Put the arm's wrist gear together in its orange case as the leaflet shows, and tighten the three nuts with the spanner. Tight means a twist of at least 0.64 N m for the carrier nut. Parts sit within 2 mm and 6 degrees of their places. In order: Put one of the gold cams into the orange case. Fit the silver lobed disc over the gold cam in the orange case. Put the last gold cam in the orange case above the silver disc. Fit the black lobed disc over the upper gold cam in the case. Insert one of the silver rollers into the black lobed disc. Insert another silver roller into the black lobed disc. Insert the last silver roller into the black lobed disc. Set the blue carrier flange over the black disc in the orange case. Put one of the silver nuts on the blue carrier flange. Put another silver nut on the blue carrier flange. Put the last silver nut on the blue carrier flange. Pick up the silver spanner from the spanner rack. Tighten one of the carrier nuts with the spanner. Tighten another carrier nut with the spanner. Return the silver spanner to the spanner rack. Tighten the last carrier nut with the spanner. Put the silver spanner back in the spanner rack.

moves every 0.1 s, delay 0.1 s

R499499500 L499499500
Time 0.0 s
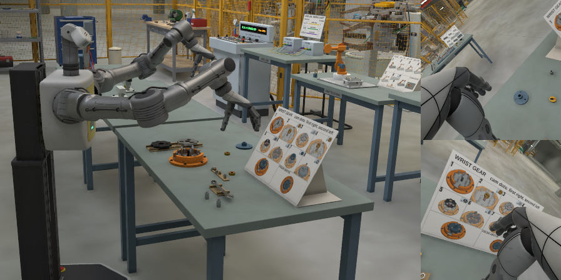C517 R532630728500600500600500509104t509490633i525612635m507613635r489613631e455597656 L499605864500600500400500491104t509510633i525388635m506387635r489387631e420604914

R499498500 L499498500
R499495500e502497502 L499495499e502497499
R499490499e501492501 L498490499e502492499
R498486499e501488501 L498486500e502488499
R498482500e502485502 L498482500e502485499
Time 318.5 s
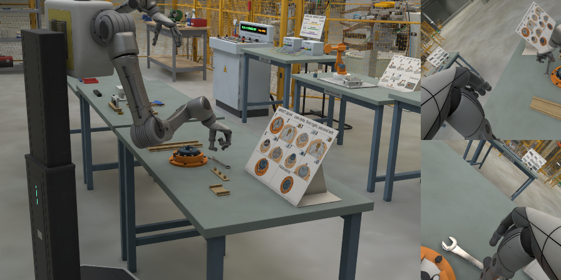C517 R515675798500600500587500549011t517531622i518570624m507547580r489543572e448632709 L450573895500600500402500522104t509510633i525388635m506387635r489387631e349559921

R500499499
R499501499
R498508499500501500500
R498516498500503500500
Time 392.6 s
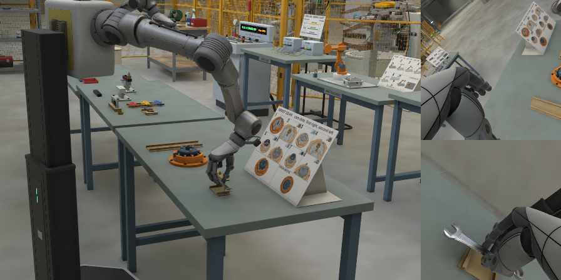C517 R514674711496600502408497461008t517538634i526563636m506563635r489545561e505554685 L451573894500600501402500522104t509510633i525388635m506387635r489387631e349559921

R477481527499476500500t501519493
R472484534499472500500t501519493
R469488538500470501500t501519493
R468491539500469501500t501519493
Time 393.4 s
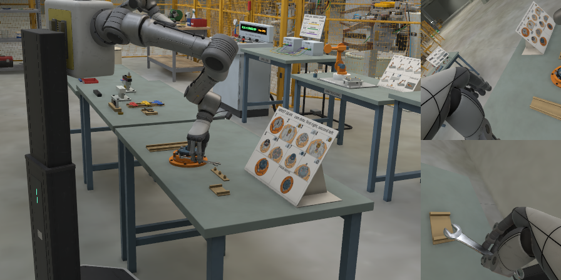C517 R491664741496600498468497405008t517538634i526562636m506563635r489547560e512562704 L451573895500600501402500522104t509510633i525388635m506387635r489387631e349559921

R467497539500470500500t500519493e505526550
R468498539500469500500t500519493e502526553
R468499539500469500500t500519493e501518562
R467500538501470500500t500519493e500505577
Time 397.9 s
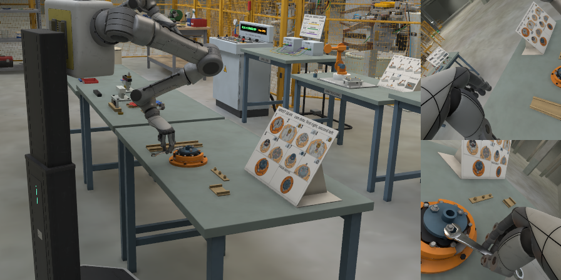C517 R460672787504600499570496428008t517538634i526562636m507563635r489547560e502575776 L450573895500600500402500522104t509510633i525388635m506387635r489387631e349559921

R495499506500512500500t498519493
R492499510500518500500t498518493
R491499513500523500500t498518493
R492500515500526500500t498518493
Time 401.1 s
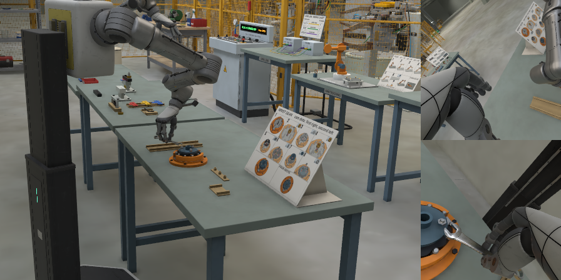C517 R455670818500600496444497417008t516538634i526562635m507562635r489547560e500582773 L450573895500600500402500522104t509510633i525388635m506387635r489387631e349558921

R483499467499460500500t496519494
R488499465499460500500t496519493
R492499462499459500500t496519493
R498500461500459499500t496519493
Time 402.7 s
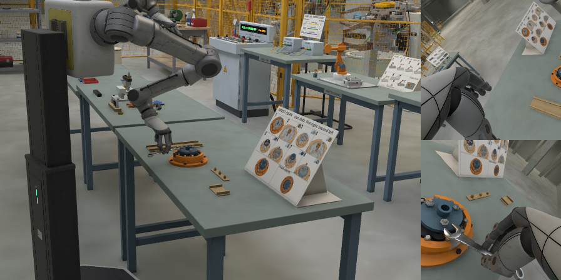C517 R456672786505600498569496428008t516538634i526562635m507563635r489547560e500577778 L450573895500600500402500522104t509510633i525388635m506387635r489387631e349558921

R502500500t496519493
R503499500t496519493
R503499500t496519493i499490496
R502499500t496519493
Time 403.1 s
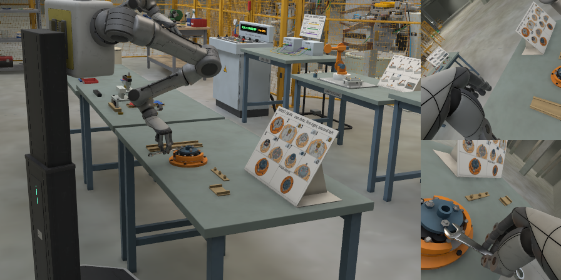C517 R457673786504600497569495427008t516538634i526562636m507563635r489547560e500576778 L450573895500600500402500522104t509510633i525388635m506387635r489387631e349558921

R502499500t496519493
R502499500t496519493i498491497m499492496
Rt496519493
Rt496519493
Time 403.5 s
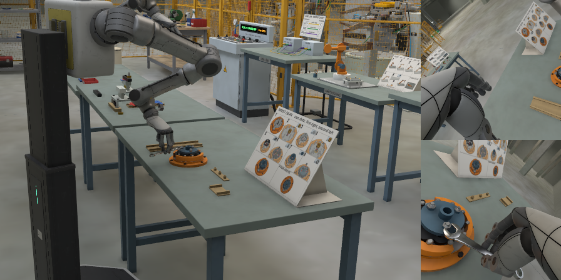C517 R458672787504600497569495427008t516538634i527562636m507563635r489547560e501576778 L450573895500600500402500522104t509510633i525388635m506387635r489387631e349558921

R500500499t496519493
Rt496519493
R500499499t496519493
R502499500t496519493
R504499501t496519493
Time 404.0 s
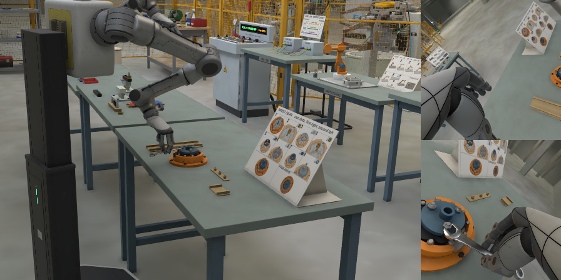C517 R458673787504600497569495427008t516538634i527562636m506563635r489547560e501576778 L450573895500600500402500522104t509510633i525388635m506387635r489387631e349558921

R504499501t496519493
R503499502500502500500t496519493
R499499504500507500500t496519493
R495500507501514500500t496519493
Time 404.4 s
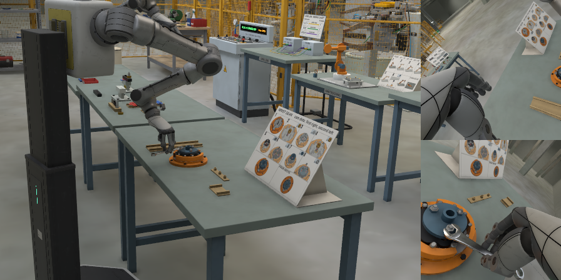C517 R460672788504600497567495426008t516538634i527562636m506563635r489547560e501575778 L450573895500600500402500522104t509510633i525388635m506387635r489387631e349558921

R491500510501520500500t496519493
R491499514500525500500t496519493
R492499518500529501500t496519493
R493499520500531501500t496519493
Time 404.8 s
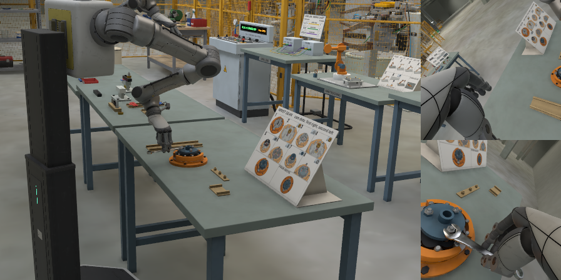C517 R456672794503600496539495408008t516538634i527562636m506563635r489547560e500578777 L450573895500600500402500522104t509510633i525388635m506387635r489387631e349558921

R496500521500532500500t496519493
R499500521500532500500t496519493
R502499521501532500500t496519493
R504499521501532500500t496519493
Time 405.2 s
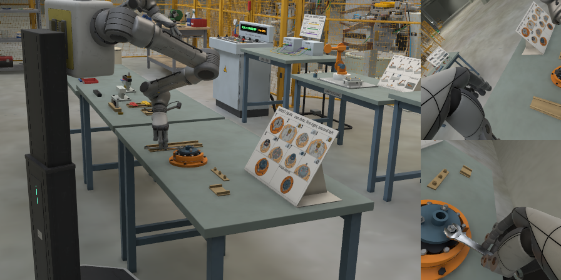C517 R455673803501600494493494400008t516538634i527562636m506563635r489547560e500580775 L450573895500600500402500522104t509510633i525388635m506387635r489387631e349558921

R507500520500532500500t496519493
R510500519501532500500t496519493
R512499517501532500500t496519493
R514499516501532500500t496519493i497490496
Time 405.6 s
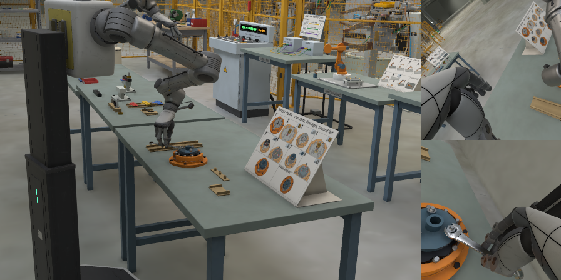C517 R458673813499600495447495416008t516538634i527562636m506563635r489547560e501582770 L450573895500600500402500522104t509510633i525388635m506387635r489387631e349558921

R516500514501532500500t496519493e507501485
R518500512501532500500t496519493e507500483
R519499510501530500500t496519493e507501481
R519499507501528500500t496519493e507501480
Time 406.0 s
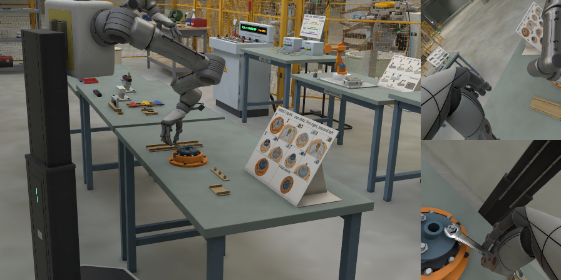C517 R465673819496600496414495450008t516538634i525562635m506563635r489547560e504583762 L450573895500600500402500522104t509510633i525388635m506387635r489387631e349558921

R515499503501523500500t496519493
R511498502501516500500t495519493
R505499503t495519493
R500499506t495519493
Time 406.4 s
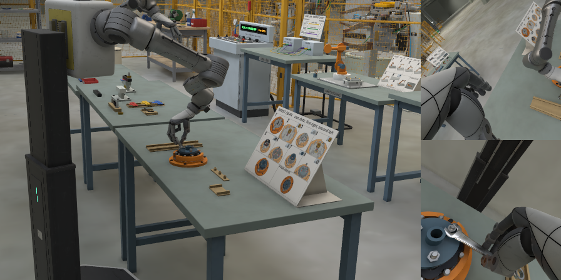C517 R471673822495600498403495478008t516538634i525562635m506563634r489547560e506583756 L450573895500600500402500522104t509510633i525388635m506387635r489387631e348559921

R499499510t495519493
R497498511500497500500t495519493
R490495506500489500500t495519493m500493497
R481493500500479500500t495519493
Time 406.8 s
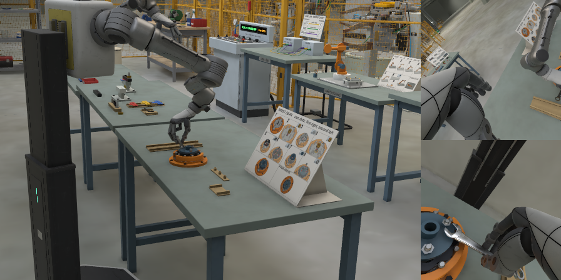C517 R470672826495600497403495474008t516538634i525562635m506563634r489547560e504583762 L450573895500600500402500522104t509510633i525388635m506387635r489387631e349559921

R474494492500470499500t495519493e491496527
R469497484500463499500t495519493e489497528
R470498478500460500500t495519493e489498525
R474499473500459500500t495519493e490498521
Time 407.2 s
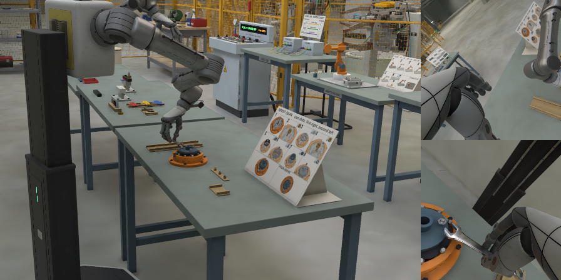C517 R459671822497600496426495433008t516538634i525562635m507563635r489547560e501582772 L450573895500600500402500522104t509510633i525388635m506387635r489387631e349558921

R479499470500460500500t495519493e492497518
R483499467500460500500t495519493
R487499464499459500500t495519493
R492499463499459499500t495519493
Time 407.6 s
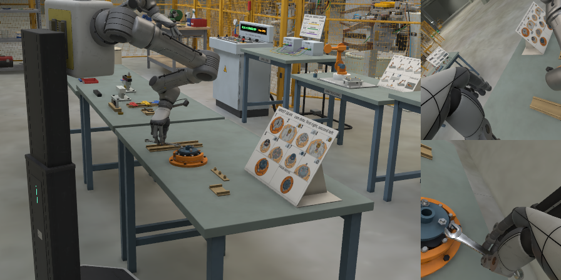C517 R450671809499600496477496403008t516538634i525562635m507563635r489547560e498581777 L450573895500600500402500522104t509510633i525388635m506387635r489387631e349558921

R498499462499460499500t494519493i499490497
R503499462500460500500t494519493
R508501465500462500500t494519493
R511502470499466500500t494519493
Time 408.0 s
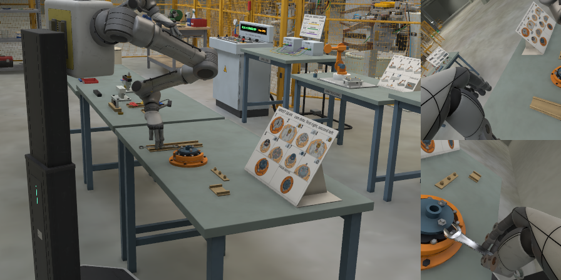C517 R450671794502600497537496407008t516538634i526562636m507563635r489547560e499578779 L450573895500600500402500522104t509510633i525388635m506387635r489387631e349559921

R514503478499472499500t494519493i498491496
R515504485500479499500t494519493
R509502491500488500500t494519493
Rt494519493
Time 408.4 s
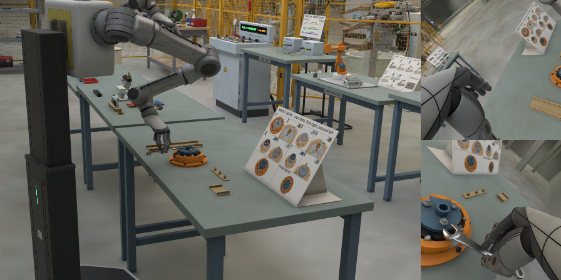C517 R456673786504600497569495427008t516538634i526562635m507563635r489547560e500576779 L450573895500600500402500522104t509510633i525388635m506387635r489387631e349559921

Rt494519493
Rt494519493
R500500499t494519493
R501500500500502500500t494519493
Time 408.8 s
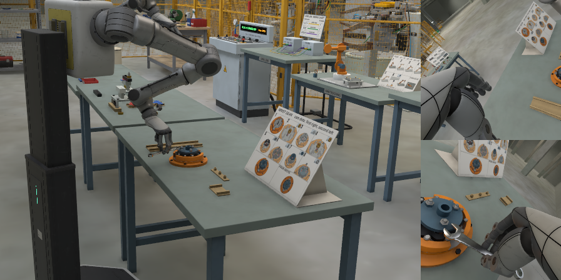C517 R456672786504600497569495428008t516538634i526562635m507563635r489547560e500576779 L450573895500600500402500522104t509510633i525388635m506387635r489387631e349559921

R502500501500503501500t494519493
R503499501t495519493i498491497
R503499501t495519493
R502499500t495519493
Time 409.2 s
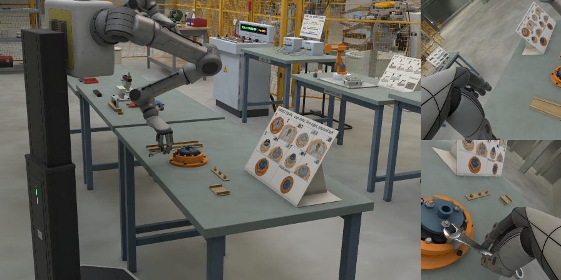C517 R458673786503600497568496426008t516538634i526562635m507563635r489547560e501575778 L450573895500600500402500522104t509510633i525388635m506387635r489387631e349559921

R502499500t495519493
Rt495519493
Rt495519493
Rt495519493
Rt495519493
Rt495519493
R502500500t495519493
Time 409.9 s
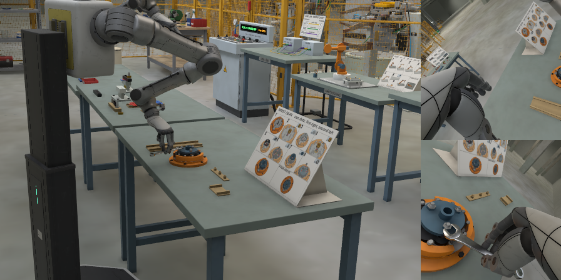C517 R458672787503600497568496426008t516538634i526562635m507563635r489547560e501575778 L450573895500600500402500522104t509510633i525388635m506387635r489387631e349559921

R504500501t495519493
R504499501t495519493
R503499502500502500500t495519493
R499499504500507500500t495519493
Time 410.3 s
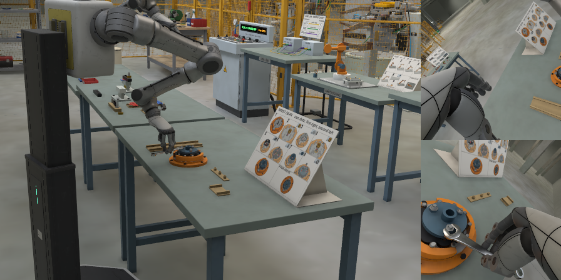C517 R460673788503600497566496425008t516538634i526562635m507563635r489547560e501574778 L450573895500600500402500522104t509510633i525388635m506387635r489387631e349559921

R495499506500513500500t495519493
R491499510501520500500t495519493
R491500514501525500500t495519493
R491500517500529500500t495518493
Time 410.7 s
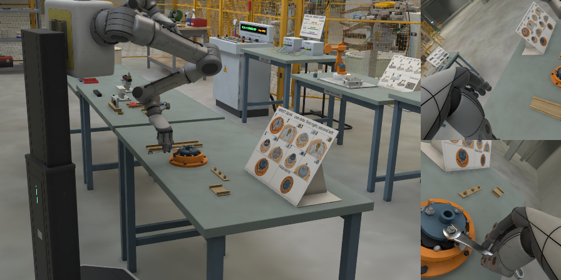C517 R457673793502600497544496410008t516538634i527562635m507563635r489547560e501576777 L450573895500600500402500522104t509510633i525388635m506387635r489387631e349559921

R493500519500531500500t495518493
R496499521500532500500t495518493
R498499522500532500500t495518493
R501500521501532500500t495518493
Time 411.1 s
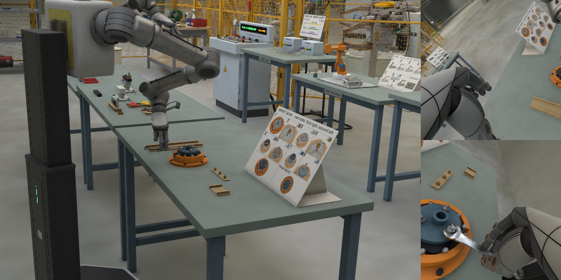C517 R455673802501600495497495400008t517538634i527562635m507563635r489547560e500579776 L450573895500600500402500522104t509510633i525388635m506387635r489387631e349558921

R504500521501532500500t495518493
R507499520501532500500t495518494
R510498519501532501500t495518494
R512499518501532501500t495518494
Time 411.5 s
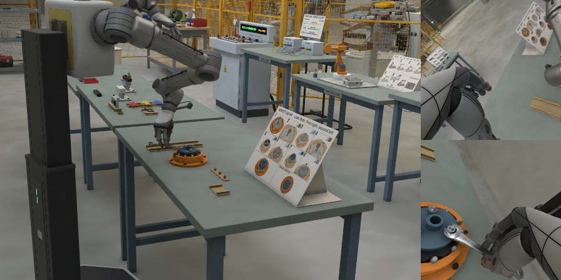C517 R457673812499600496451496413008t516538634i527562635m507563635r489547560e502581771 L450573895500600500402500522104t509510633i525388635m506387635r489387631e349558921

R514500516501532500500t495518493
R516499514501532500500t495518493e506502486
R518499512501532500500t495518493e507500483
R518499510501530500500t495518493e507501481
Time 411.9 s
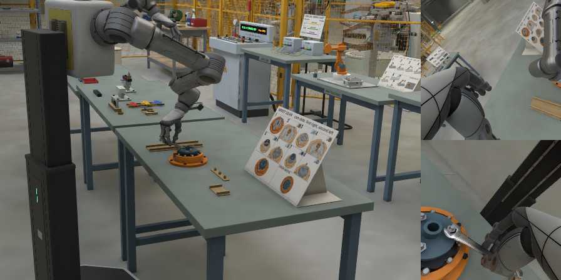C517 R464673819497600497416496446008t517538634i527562635m507563635r489547560e504581764 L450573895500600500402500522104t509510633i525388635m506387635r489387631e349558921

R518499507501527500500t495518493e506502481
R515499504501522500500t495518493m499492496e505502483
R511499502501517500500t495518494e504500487
R505499503t495518494e501500497
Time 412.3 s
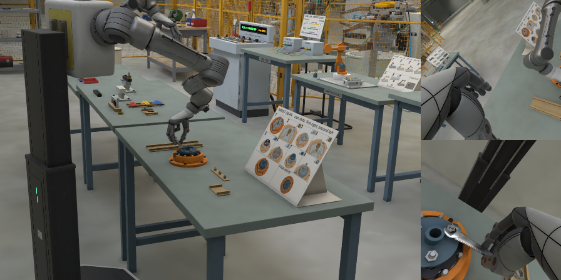C517 R470673822496600499403496478008t517538634i527562635m507563635r489547560e507582756 L450573895500600500402500522104t509510633i525388635m506387635r489387631e348559921

R500499506501500500500t495518494e497502507
R498499510t495518494
R497498510500497499500t495519494
R490495506500489499500t495519494
